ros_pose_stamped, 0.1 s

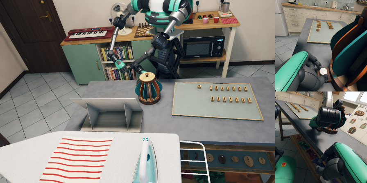R 342 -141 821, -29 26 -92, 30 94 17, 0, tips 16 35 124, 16 58 125, 6 43 74, -10 40 66, -21 39 59. L 351 154 809, 42 53 -74, 76 -65 -3, 6, tips 20 -34 123, 15 -64 125, 6 -45 63, -10 -43 56, -22 -42 51. Base. Camera 1169 1058 1764, -47 -62 -63, -72 68 -13
right_pose: {position: {x: 0.3418, y: -0.1406, z: 0.8211}, orientation: {x: -0.136, y: -0.971, z: -0.109, w: 0.166}}
right_gripper: {position: 0.0002}
right_thumb: {thumb_x: 0.0156, thumb_y: 0.0353, thumb_z: 0.1240}
right_index: {index_x: 0.0161, index_y: 0.0579, index_z: 0.1252}
right_middle: {middle_x: 0.0058, middle_y: 0.0432, middle_z: 0.0739}
right_ring: {ring_x: -0.0099, ring_y: 0.0404, ring_z: 0.0660}
right_little: {little_x: -0.0213, little_y: 0.0388, little_z: 0.0593}
left_pose: {position: {x: 0.3507, y: 0.1541, z: 0.8089}, orientation: {x: -0.848, y: -0.388, z: -0.323, w: 0.163}}
left_gripper: {position: 0.0061}
left_thumb: {thumb_x: 0.0197, thumb_y: -0.0335, thumb_z: 0.1232}
left_index: {index_x: 0.0151, index_y: -0.0641, index_z: 0.1249}
left_middle: {middle_x: 0.0064, middle_y: -0.0452, middle_z: 0.0627}
left_ring: {ring_x: -0.0102, ring_y: -0.0426, ring_z: 0.0557}
left_little: {little_x: -0.0221, little_y: -0.0418, little_z: 0.0506}
base: {forward: 0.0000, left: 0.0000, turn_left: 0.000}

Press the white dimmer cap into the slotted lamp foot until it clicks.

right_pose: {position: {x: 0.3422, y: -0.1400, z: 0.8212}, orientation: {x: -0.136, y: -0.971, z: -0.108, w: 0.166}}
right_gripper: {position: 0.0000}
right_thumb: {thumb_x: 0.0157, thumb_y: 0.0356, thumb_z: 0.1240}
right_index: {index_x: 0.0162, index_y: 0.0574, index_z: 0.1252}
right_middle: {middle_x: 0.0057, middle_y: 0.0432, middle_z: 0.0740}
right_ring: {ring_x: -0.0099, ring_y: 0.0405, ring_z: 0.0658}
right_little: {little_x: -0.0211, little_y: 0.0388, little_z: 0.0592}
left_pose: {position: {x: 0.3507, y: 0.1559, z: 0.8095}, orientation: {x: -0.848, y: -0.390, z: -0.321, w: 0.161}}
left_gripper: {position: 0.0000}
left_thumb: {thumb_x: 0.0167, thumb_y: -0.0545, thumb_z: 0.1152}
left_index: {index_x: 0.0191, index_y: -0.0391, index_z: 0.1150}
left_middle: {middle_x: 0.0064, middle_y: -0.0453, middle_z: 0.0626}
left_ring: {ring_x: -0.0102, ring_y: -0.0436, ring_z: 0.0558}
left_little: {little_x: -0.0218, little_y: -0.0418, little_z: 0.0505}
